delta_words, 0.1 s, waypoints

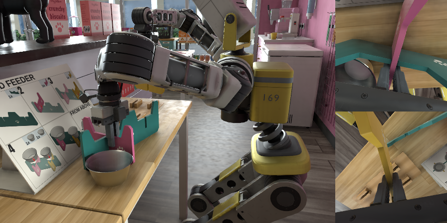R -91 188 1034, 0 100 0, -71 0 -71, 9. L -170 343 760, 1 100 -1, 52 0 85, 9. Base. Camera 408, -1 31 95, 100 2 0

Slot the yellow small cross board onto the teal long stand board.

R left 6 down 3 near 41 ccw 8 close 9 L up 1 tipleft 1 close 9 B500500500
